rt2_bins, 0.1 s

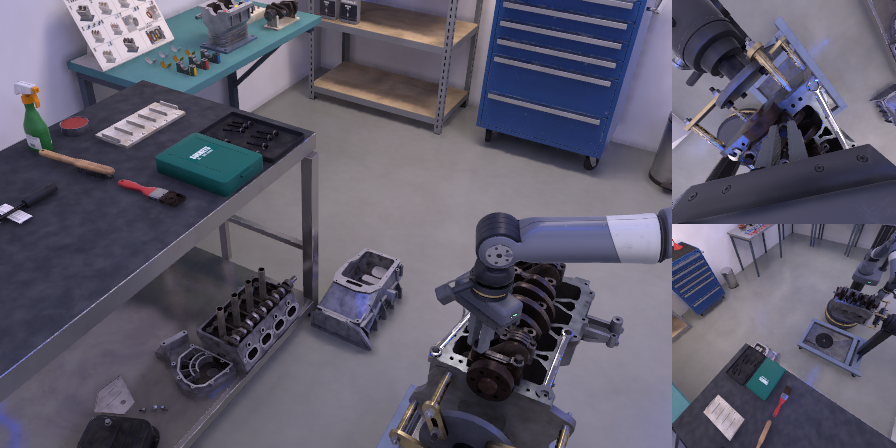R 631 190 1015, -1 0 -100, 91 -42 0, 13. Base. Camera 480 1025 1864, 37 -71 -60, -88 -48 2

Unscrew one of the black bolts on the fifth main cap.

0 128 128 128 129 127 167 255 128 128 128
